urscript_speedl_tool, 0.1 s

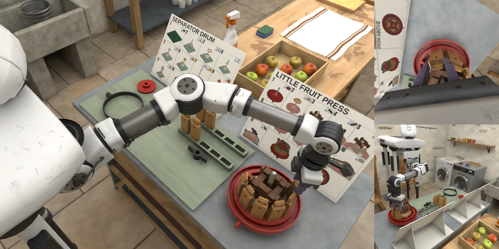R 346 771 439, 0 100 1, -18 1 -98, 37. Base. Camera 931, 1 75 66, 100 -2 0

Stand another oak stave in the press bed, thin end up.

speedl(in_tool([-0.028, -0.017, -0.147, 0.00, 0.00, 0.00]), a=5)
rq_move(169)
set_base([0.000, 0.000, 0.00])
